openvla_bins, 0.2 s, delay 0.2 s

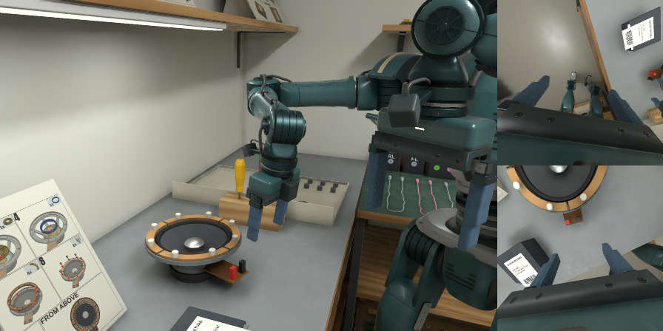R 36 121 771, -14 91 38, 61 -22 76, 80. L 197 58 451, -2 95 30, -55 -26 79, 110. Base. Camera 524, 2 -95 -30

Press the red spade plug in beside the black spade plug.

135 121 124 128 128 128 186 128 128 128 128 128 128 255 128 128 128
